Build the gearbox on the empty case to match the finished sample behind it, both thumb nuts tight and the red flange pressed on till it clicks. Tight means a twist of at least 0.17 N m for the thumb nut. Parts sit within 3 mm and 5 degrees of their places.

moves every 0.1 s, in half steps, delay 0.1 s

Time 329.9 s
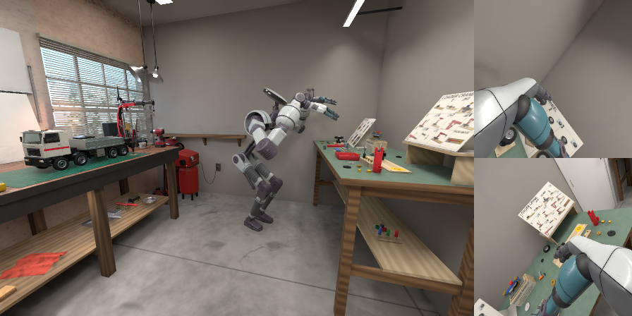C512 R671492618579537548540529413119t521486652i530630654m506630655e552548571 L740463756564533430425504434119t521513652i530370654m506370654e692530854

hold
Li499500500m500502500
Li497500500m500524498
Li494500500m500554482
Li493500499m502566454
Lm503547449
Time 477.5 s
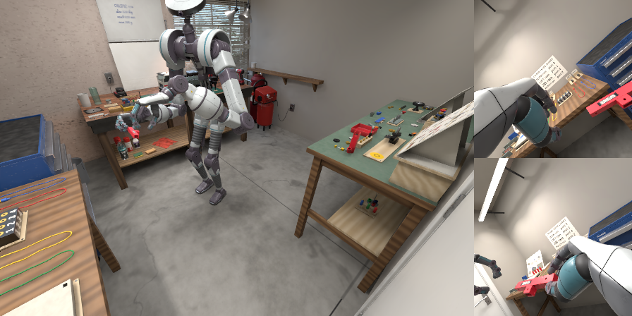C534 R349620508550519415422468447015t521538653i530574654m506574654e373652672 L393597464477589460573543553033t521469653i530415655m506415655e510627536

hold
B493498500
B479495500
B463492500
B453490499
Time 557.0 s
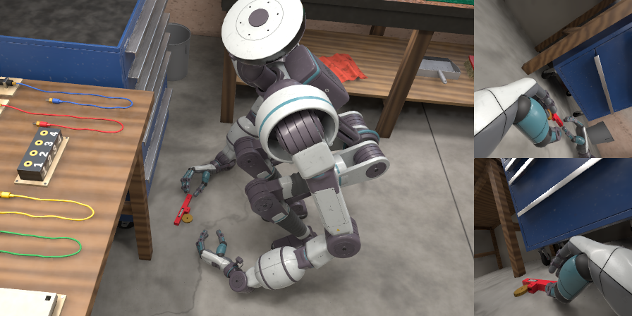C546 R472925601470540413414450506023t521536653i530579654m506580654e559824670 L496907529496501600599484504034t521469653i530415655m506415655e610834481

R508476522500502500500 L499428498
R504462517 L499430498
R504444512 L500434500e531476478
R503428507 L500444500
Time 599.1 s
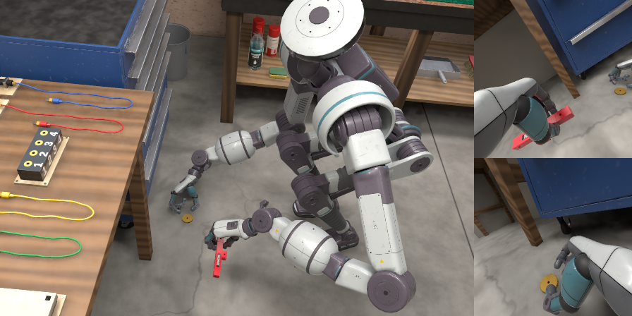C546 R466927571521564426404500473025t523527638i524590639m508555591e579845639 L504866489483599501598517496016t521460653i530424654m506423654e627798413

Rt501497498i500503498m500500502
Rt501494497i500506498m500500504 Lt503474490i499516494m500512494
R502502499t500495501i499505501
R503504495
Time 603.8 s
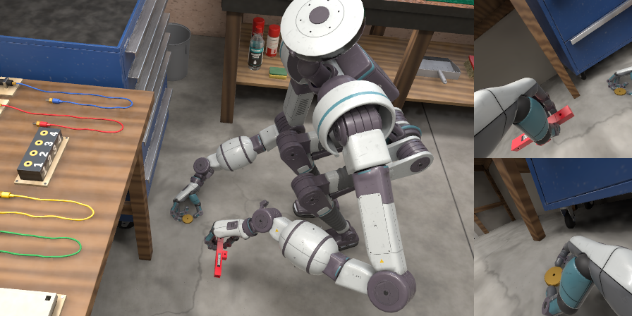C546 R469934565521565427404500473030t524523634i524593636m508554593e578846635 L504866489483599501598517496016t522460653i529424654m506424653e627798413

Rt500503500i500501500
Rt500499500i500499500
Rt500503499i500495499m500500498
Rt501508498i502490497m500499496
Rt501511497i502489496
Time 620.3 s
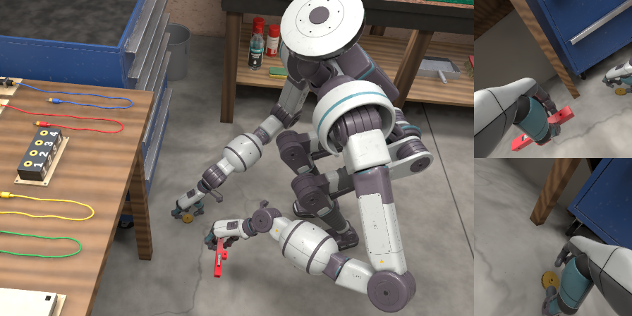C546 R469929566497600499404497473030t524523634i524593636m509554593e575841652 L504866489483599501598517496016t522461653i531425654m505424653e627798413

R501516504
R500514500i500500499
hold
hold
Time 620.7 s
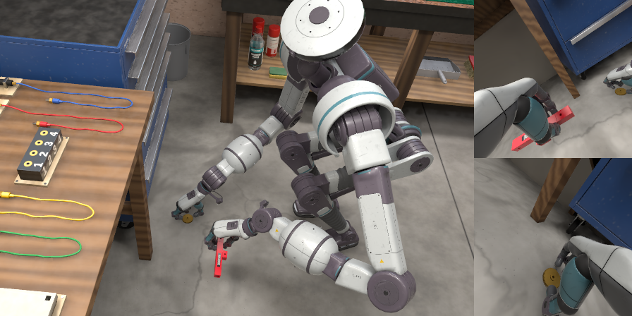C546 R469932567497600499404497473029t524524634i524592635m509554593e575842651 L504866489483599501598517496016t522461653i531425654m505424653e627798413

Lt502473491m501510496
hold
R501502502500500503500
R501504502
R501508502
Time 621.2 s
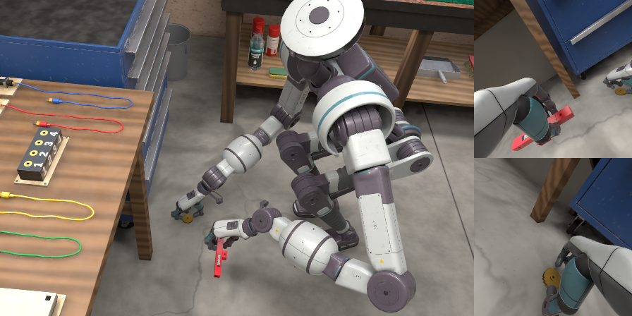C546 R469932567496600499404496473029t524524634i524593635m509554593e575842651 L504866489483599501598517496016t522461653i531425654m505424654e627798413

R498508501
R500510500
R500510500
R500510500
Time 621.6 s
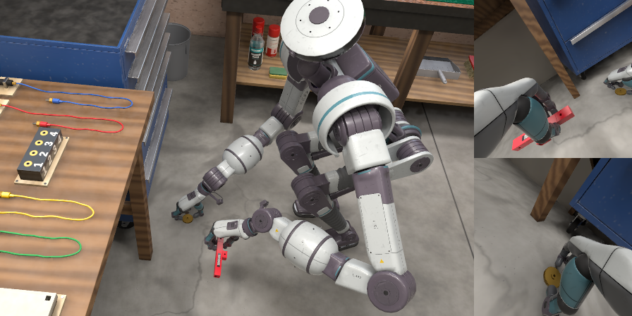C546 R469934567496600499404496473029t524524634i524593635m509554593e575842650 L504866489483599501598517496016t522461653i531425654m505424654e627798413

R500508500
R500506500
R500506500
R500508500
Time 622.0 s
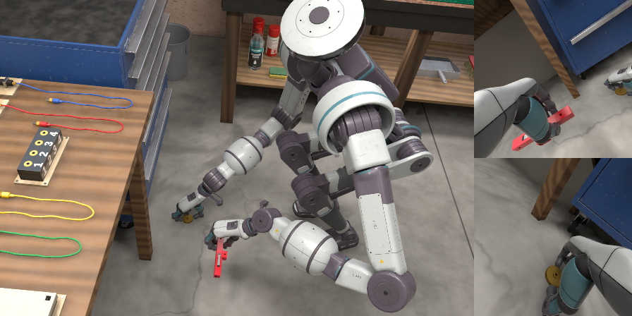C546 R469935567496600499404496473029t524524633i524593635m509554593e575842649 L504866489483599501598517496016t522461653i531425654m505424654e627798413

R500500500
hold
Rt501499500
hold
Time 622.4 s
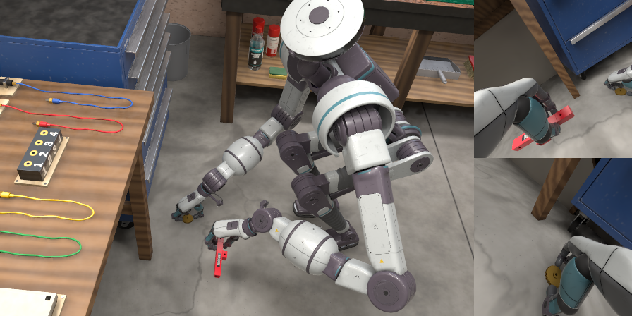C546 R469935567496600499404496473029t524524633i524593635m509554593e575842649 L504866489483599501598517496016t522461653i531425654m505424654e627798413

Lt501473490
hold
Rt500502500i500498500
R500500500499500498500t500505500i501495500
hold
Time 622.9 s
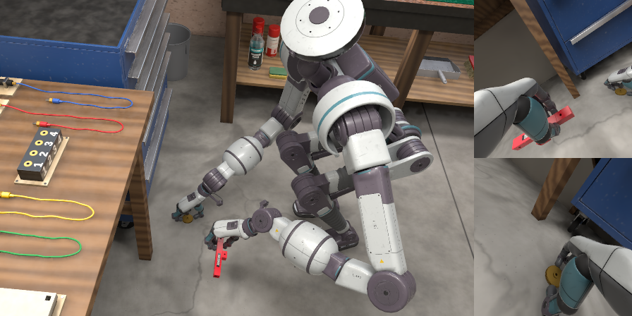C546 R469935567496600499404496473027t524525633i525591635m509554593e575842649 L504866489483599501598517496016t522461653i531425654m505424654e627798413

Rt500505500i500501500
Rt500501500i500498500m500500499
Rt500507498i501491497m500500497
Rt501512496i502484495m500499496
Rt501515495i502484494m500500496
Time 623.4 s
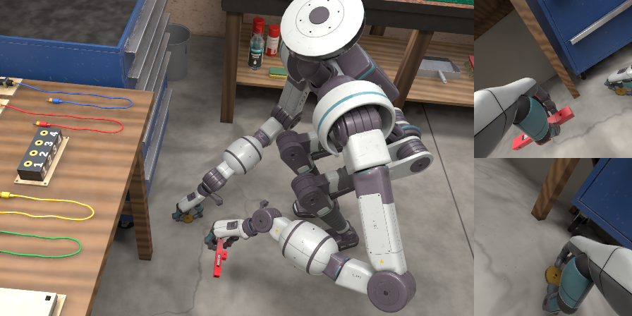C546 R469935567497600499404496473022t524528633i525588635m509554591e575842650 L504866489483599501598517496016t522461653i531425654m505424654e627798413

R500502500t502516495i503484494m500500496
Rm500500496
Rm500500496
R500502500t501516495m500500496
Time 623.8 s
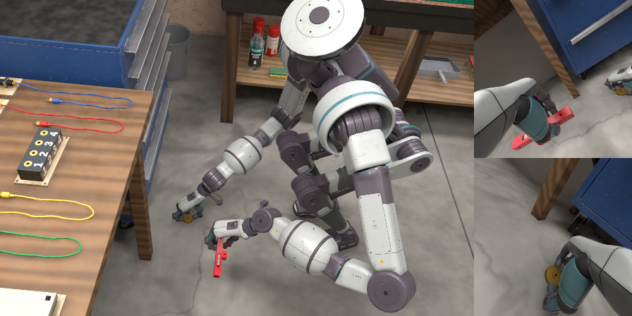C546 R469935567497600499404496473022t525528633i526588635m509554586e575842650 L504866489483599501598517496016t522461653i531425654m505424654e627798413

hold
Rm500500496
R500498500
R500494500
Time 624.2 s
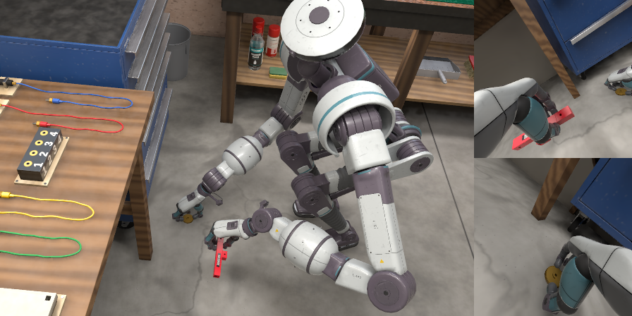C546 R469935567497600499404497473022t525529633i526588635m509554581e575842650 L504866489483599501598517496016t522461653i531425654m505424654e627798413

R500490500m500501498
R499486498
R499482498
R500480500
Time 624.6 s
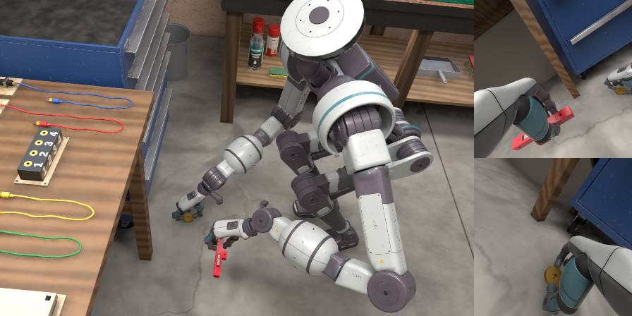C546 R469933567497600499404496473022t525529634i526588635m509555579e575842650 L504866489483599501598517496016t522461653i531425654m505424654e627798413

R500486500
hold
hold
hold
R500480500
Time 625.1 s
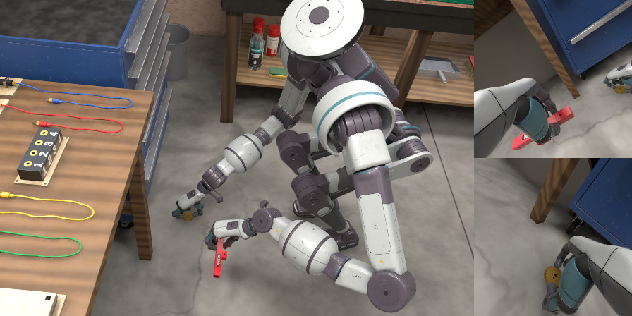C546 R469931567497600499404496473022t525528634i526588635m509555579e575842651 L504866489483599501598517496016t522461653i531425654m505424654e627798413

R500462500
R500452500
R501454502
R503454503e496490524
